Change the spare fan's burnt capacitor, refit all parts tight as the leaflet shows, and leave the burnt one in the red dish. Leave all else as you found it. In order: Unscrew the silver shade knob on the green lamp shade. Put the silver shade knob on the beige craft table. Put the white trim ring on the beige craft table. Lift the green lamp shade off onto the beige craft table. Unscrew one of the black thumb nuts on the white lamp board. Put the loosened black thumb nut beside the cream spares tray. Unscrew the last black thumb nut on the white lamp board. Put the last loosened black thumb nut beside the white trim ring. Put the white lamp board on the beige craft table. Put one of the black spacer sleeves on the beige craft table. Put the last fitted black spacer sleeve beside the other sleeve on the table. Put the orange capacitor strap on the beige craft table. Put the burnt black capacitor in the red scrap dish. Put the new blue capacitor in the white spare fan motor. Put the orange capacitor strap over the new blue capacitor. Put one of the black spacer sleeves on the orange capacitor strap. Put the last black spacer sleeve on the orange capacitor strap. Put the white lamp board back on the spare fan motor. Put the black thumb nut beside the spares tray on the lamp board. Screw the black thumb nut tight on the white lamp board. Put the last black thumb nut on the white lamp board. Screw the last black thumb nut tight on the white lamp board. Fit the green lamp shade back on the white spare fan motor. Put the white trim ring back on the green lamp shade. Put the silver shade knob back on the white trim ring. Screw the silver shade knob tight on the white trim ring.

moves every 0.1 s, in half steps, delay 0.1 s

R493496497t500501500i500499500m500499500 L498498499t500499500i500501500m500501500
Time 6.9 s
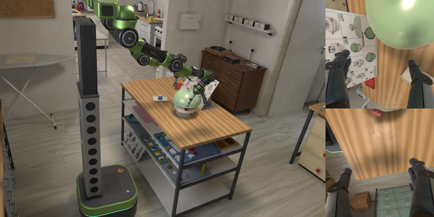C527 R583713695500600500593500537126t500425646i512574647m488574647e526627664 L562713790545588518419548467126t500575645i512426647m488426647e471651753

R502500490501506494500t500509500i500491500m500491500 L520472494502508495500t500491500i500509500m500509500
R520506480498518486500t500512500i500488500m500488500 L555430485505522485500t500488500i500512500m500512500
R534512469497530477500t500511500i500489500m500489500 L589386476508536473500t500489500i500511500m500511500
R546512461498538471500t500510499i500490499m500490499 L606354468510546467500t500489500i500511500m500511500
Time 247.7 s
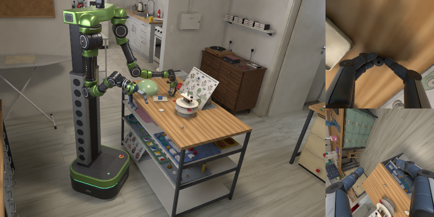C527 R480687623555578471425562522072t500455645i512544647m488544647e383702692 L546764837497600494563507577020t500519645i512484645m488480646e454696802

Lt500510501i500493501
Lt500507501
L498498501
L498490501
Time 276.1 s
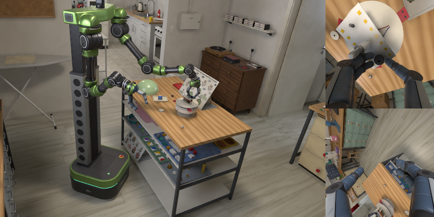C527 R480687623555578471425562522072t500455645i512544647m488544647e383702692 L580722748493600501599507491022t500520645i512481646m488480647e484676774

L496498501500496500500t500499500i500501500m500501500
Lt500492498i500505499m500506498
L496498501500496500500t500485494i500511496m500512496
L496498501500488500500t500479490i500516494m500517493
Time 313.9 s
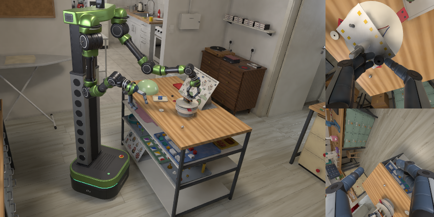C527 R480687623555578471425562522072t500455645i512544647m488544647e383702692 L580721748494600500599506490022t500519645i512481646m488479647e484676774

Lt500497501i500503501m500504500
Li500505500m500505500
L496498501500498500500t500495500i500505500m500505500
L496498501500496500500t500497499i500502499m500502499
Lt500491496i500506498m500505498
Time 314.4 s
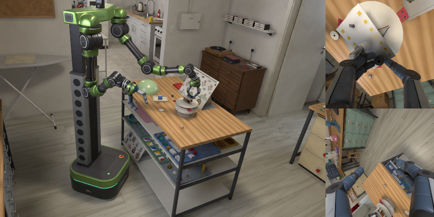C527 R480687623555578471425562522072t500455645i512544647m488544647e383702692 L580721748494600500599506491018t500518646i512484647m488483647e484676774

L498498501500496500500t500486493i500510496m500510496
L498498501500488500500t500484493i500511496m500511496
L496498501501452502500t500484493i500511496m500512496
L495498503501410502500t500483492i500513495m500514495
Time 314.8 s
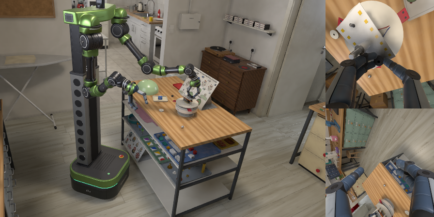C527 R480687623555578471425562522072t500455645i512544647m488544647e383702692 L581722748493600500600507493013t500516644i512486646m488484646e484676774

L495496503500378500500t500482492
L497496503500360500500m500513495
L496498501502354499500i500511495
L496496501502352499500
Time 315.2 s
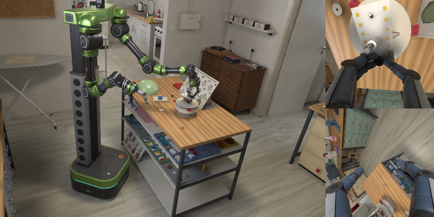C527 R480687623555578471425562522072t500455645i512544647m488544647e383702692 L580722749493600496588508546013t500516644i512487646m488485646e486672771

L496496501502350499500
L496496501504358499500
L499492502504396499500
L499488502504440499500
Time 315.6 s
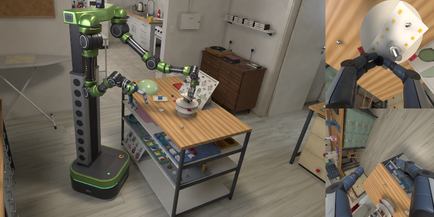C527 R480687623556578471425562522072t500455645i512544647m488544647e383702692 L580722749498600491529509595013t500516644i512487645m488485646e494661766

L499488502502474499500
hold
hold
hold
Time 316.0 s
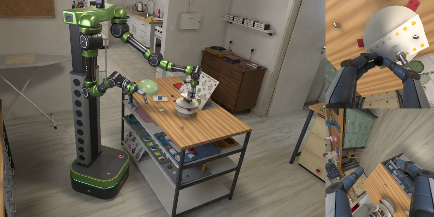C527 R480687622555578471425562522072t500455645i512544647m488544647e383702692 L580721749500600493503507600013t500515644i512487645m488484646e498655765

hold
Lt500483493
hold
L498496501
L498494501
L498490501
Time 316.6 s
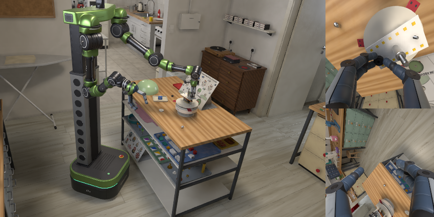C527 R480687623555578471425562522072t500455645i512544647m488544647e383702692 L580721749500600493503507600013t500515644i512486645m488484646e498654765

L498486501t500484493
L498484501
L496484501
L497486503
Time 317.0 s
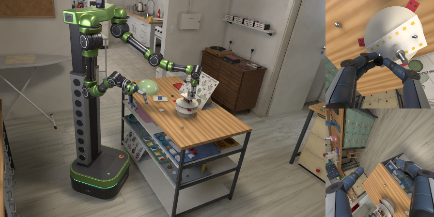C527 R480687623555578471425562522072t500455645i512544647m488544647e383702692 L580719749500600493503507600013t500515644i512487645m488484646e498654765

hold
L497494503
hold
hold
